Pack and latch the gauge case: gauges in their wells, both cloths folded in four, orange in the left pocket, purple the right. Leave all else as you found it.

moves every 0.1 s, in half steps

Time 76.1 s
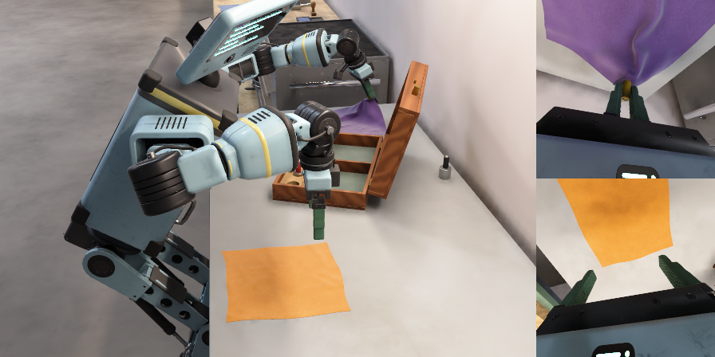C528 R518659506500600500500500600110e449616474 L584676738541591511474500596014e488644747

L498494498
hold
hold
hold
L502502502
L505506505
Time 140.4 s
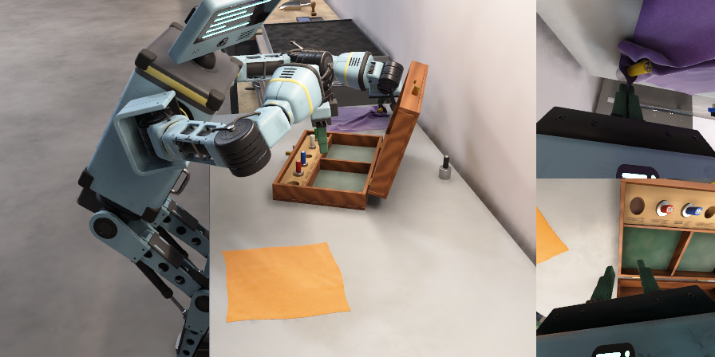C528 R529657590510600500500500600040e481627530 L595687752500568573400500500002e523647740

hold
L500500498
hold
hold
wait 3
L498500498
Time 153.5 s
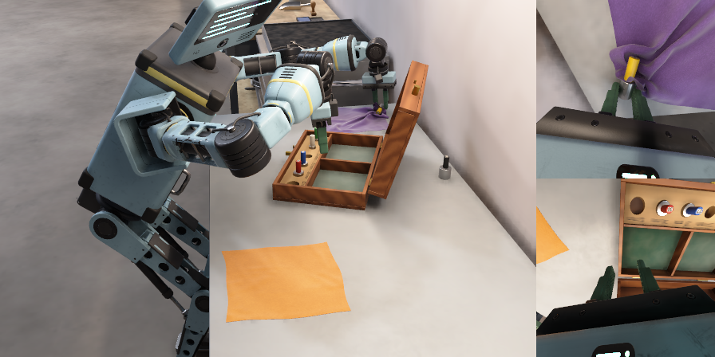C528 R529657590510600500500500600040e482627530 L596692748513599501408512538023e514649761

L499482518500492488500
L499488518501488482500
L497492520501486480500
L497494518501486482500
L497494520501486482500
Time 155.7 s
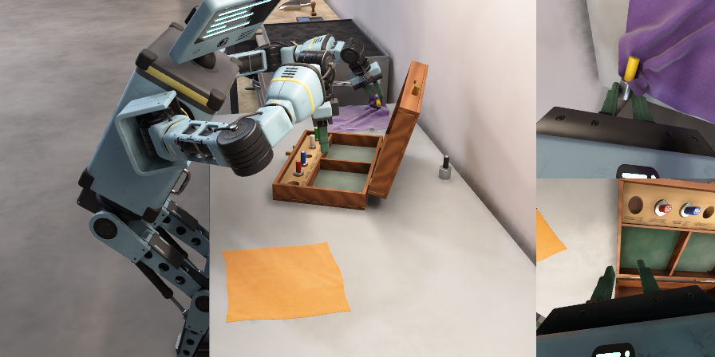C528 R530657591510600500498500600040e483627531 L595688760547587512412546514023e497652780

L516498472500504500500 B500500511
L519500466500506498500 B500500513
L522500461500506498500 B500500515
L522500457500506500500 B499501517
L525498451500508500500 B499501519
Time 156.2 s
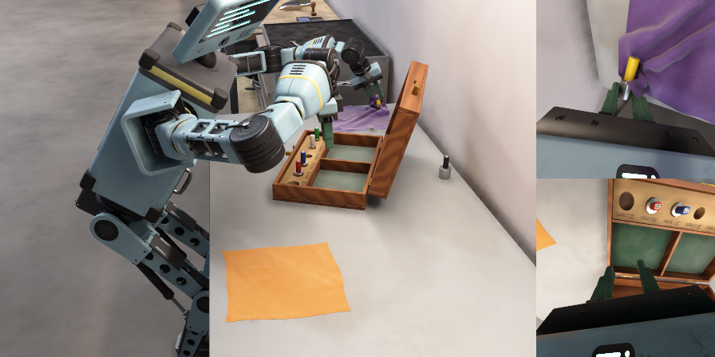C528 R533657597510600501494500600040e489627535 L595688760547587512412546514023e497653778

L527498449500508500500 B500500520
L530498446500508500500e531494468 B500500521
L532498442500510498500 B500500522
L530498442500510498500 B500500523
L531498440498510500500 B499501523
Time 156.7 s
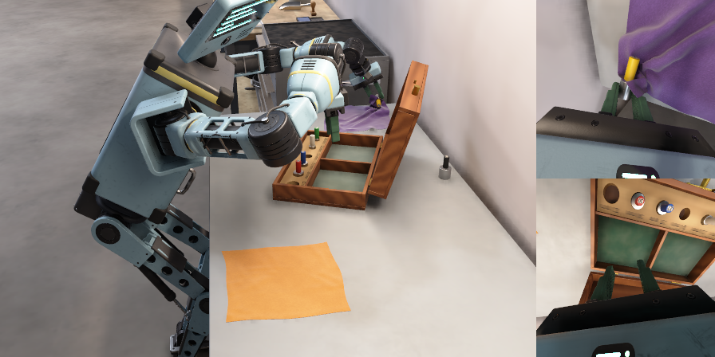C528 R538656608510600501484500599040e499627541 L595688760548587512412546514023e496652776

L533500438500510500500 B499501523
L531498440500508498500 B500500523
L530498442500508498500 B500500523
L532498442500510500500 B500500523
L530500446500508500500 B499501521
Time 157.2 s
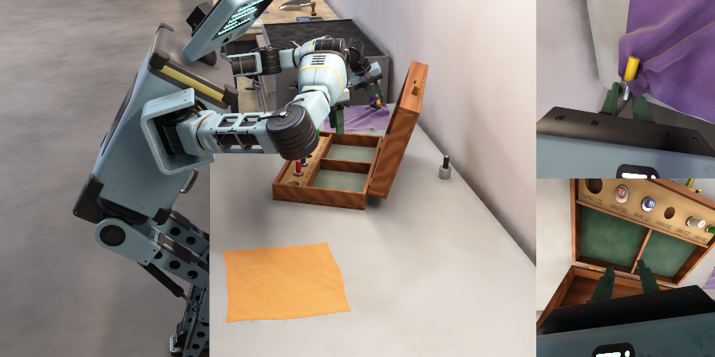C528 R541657619510600502476500597040e508627549 L595688760547587512412546514023e495652771

L527498449500508498500e525490463 B499501520
L525498453500508498500e523490467 B500500519
L522498457500506500500 B500500518
L522504459500506500500 B500500515
L519498466500506498500 B500500513
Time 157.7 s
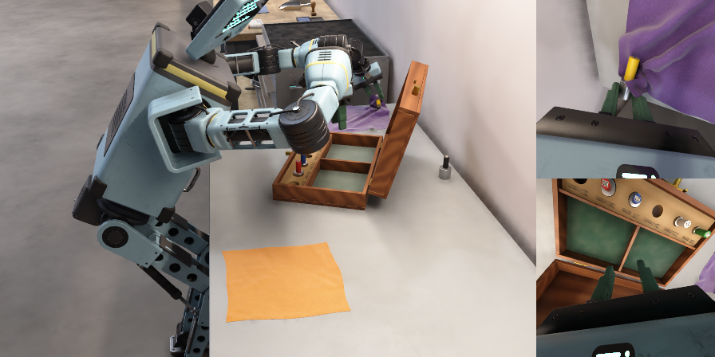C528 R543657627509600503470500595040e515627556 L595688760548587512412546514023e494651768

L514498474500504500500 B500500511
L511498479500502500500 B500500509
L508498483500502500500 B500500506
L505500491 B500500504
hold
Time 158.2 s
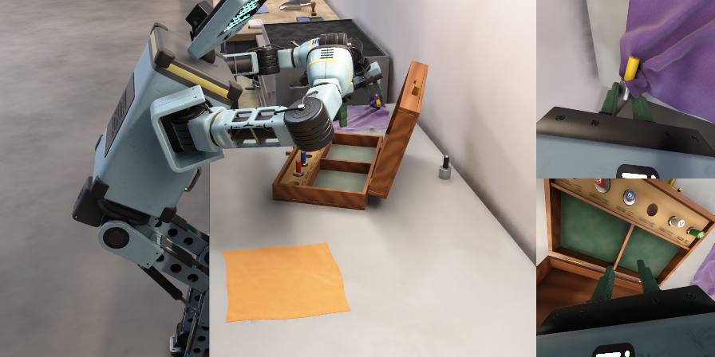C528 R544657631509600503467500594040e518627559 L595688760547587513412546514023e493650765

hold
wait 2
R504502515503496494460
R508506531505492491500
R511510548508490487500
R514512559511488481500
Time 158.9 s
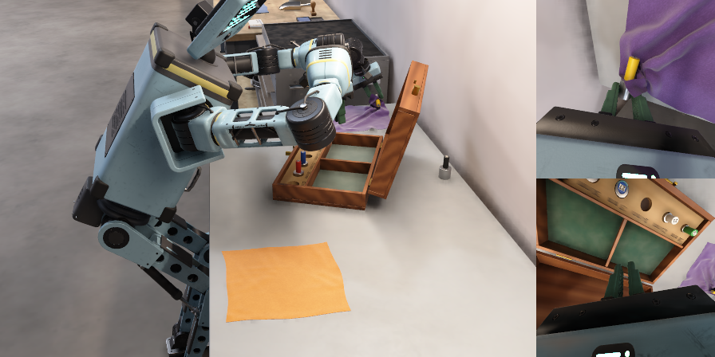C528 R545657635514599506464499593010e520627561 L595688760547587513412546514023e493650765

R515512567513484480500
R514512571513482478500
R516512573513484478500
R516512573513484478500e514506530
R516512575513484478500e514506530
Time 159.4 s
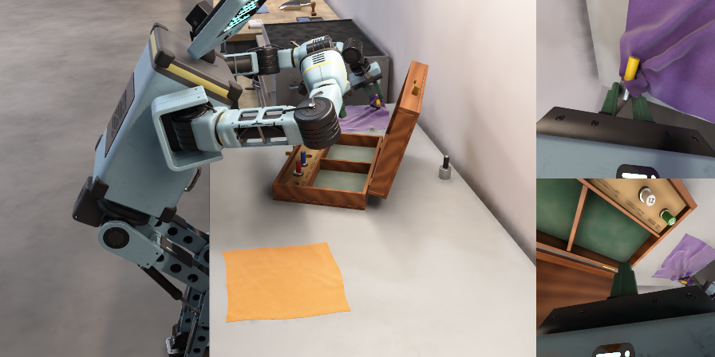C528 R549661654531593521450497587000e524630569 L595688760547587513412546514023e493650765

R516512573514482476500
R518514571514482476500
R519516567513484478500
R525514566513486480500
R531518565511486481500
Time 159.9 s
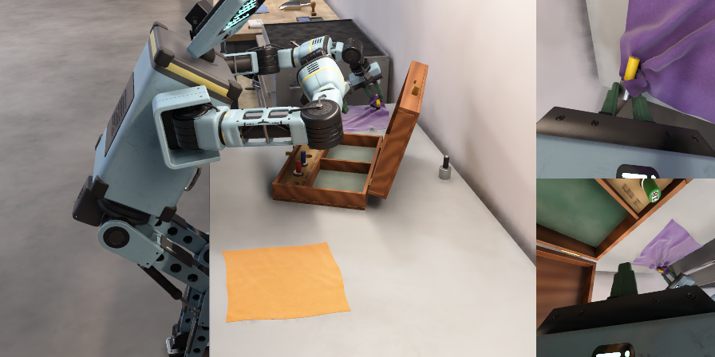C528 R555665675545580539436499577000e528635578 L595688760547587513412546514023e493650765

R539522564e512516542
R546526563503498496500e513510554
R552526560
R557528556
R559530553
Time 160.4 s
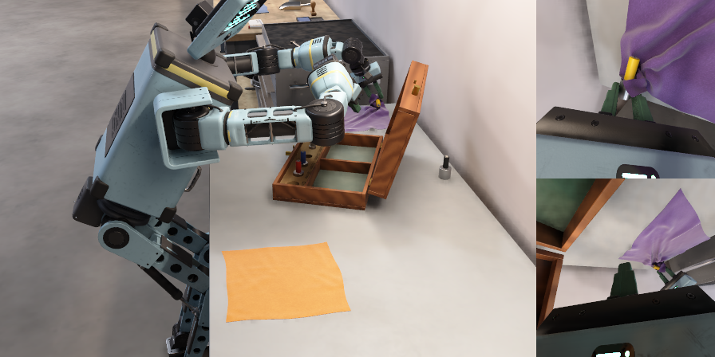C528 R566671691548577543433500574000e531640593 L595688760547587513412546514023e493650765

R558532551
R559530553
R557530552e497510566
R557532552
R556536548
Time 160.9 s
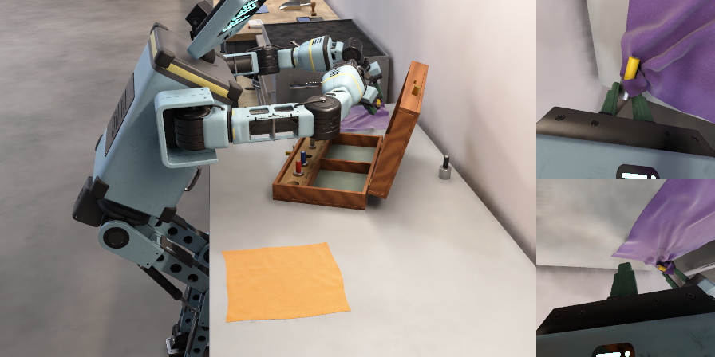C528 R583680707548577543433500574000e530644611 L595688760547587513412546514023e493650765

R545546539
R532548529
R522540517
R513530510
R508516503
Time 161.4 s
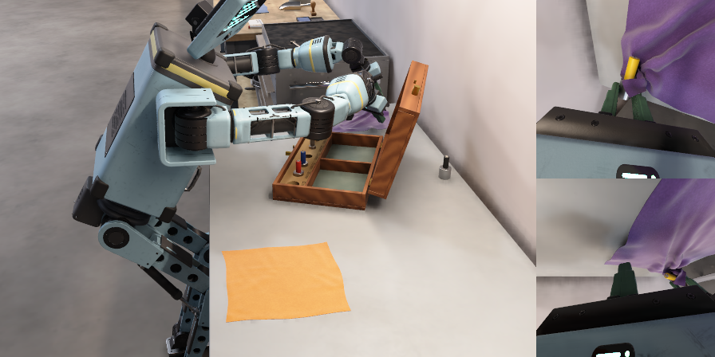C528 R591691715548577543433500574000e527650624 L595688760547587513412546514023e493650765

hold
hold
hold
hold
hold
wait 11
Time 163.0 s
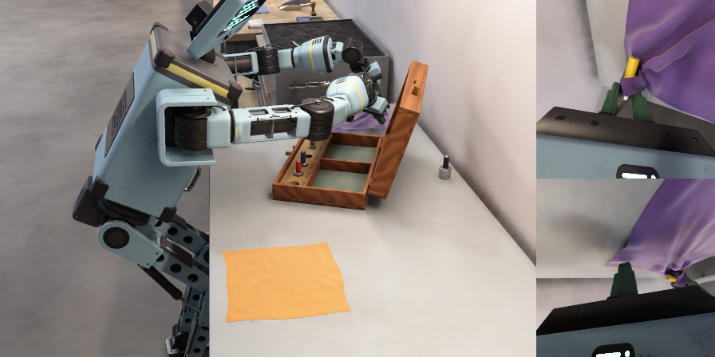C528 R591692715548577543433500574000e527650624 L595688760547587513412546514023e493650765

hold
hold
hold
hold
hold
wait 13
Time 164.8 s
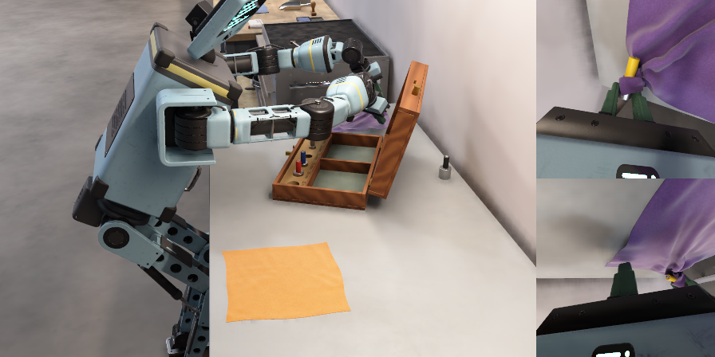C528 R591692715548577543433500574000e527650624 L595688760547587513412546514023e493650765

R503502505
R514510518
R520520529
R513524522
R505522509
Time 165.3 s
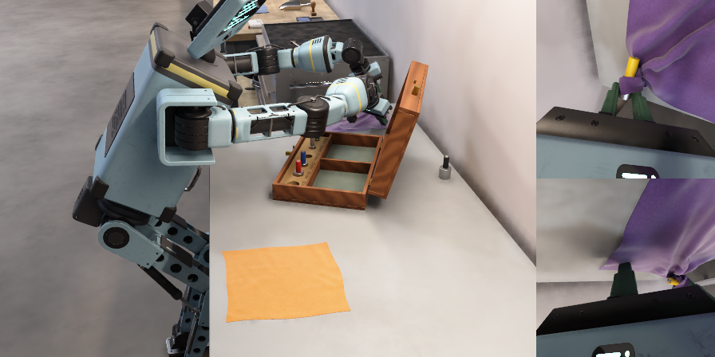C528 R594695719548577543433500574000e524652632 L595688760547587513412546514023e493650765

R502522500
R502526498
hold
R502528498
R502530498
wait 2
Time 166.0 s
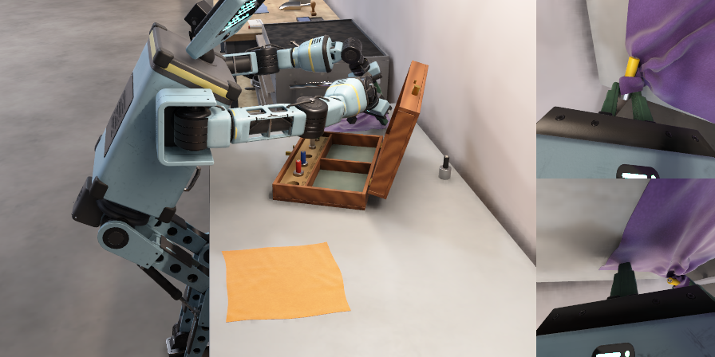C528 R594695720549575544433500574000e524652632 L594687760548587513412546514023e493650765

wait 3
L504502503
L505500507
L505500509500500498500
L503502508
L503504510
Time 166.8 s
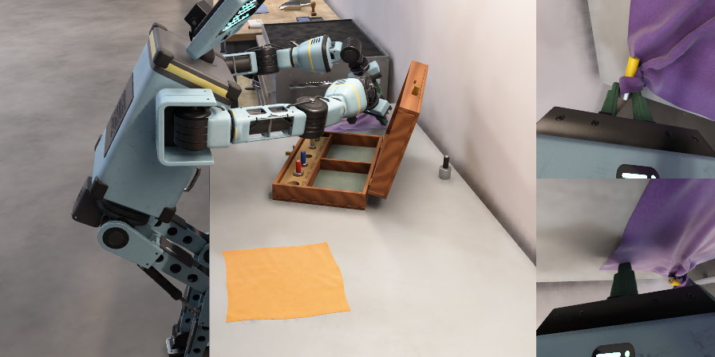C528 R594695720549575544433500574000e524652632 L594687761548587513413547514023e493650766

L505502511498500498500
L505500511
L503502510
L505500509500500498500
L505502509
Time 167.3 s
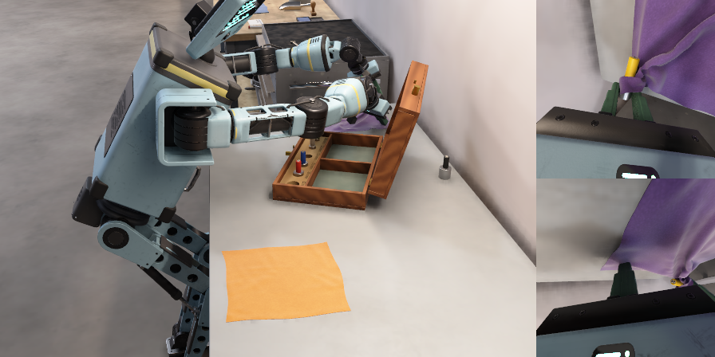C528 R594695720549575544433500574000e524652632 L595687764550586513414548514023e492651767

L503502510500500498500
L503502510
L505502511498500498500
L505502511
L503502510500500498500
